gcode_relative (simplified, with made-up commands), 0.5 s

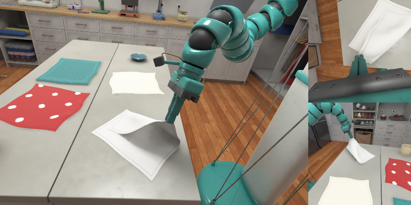R 616 306 1012, 27 27 -92, 16 -96 -23, 2. Camera 701 700 1317, -8 -84 -54, -99 3 10

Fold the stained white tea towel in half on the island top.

G91 G1 X23.6 Y37.1 Z-24.6 A2.8 B-0.9 C-1.6 S0.0
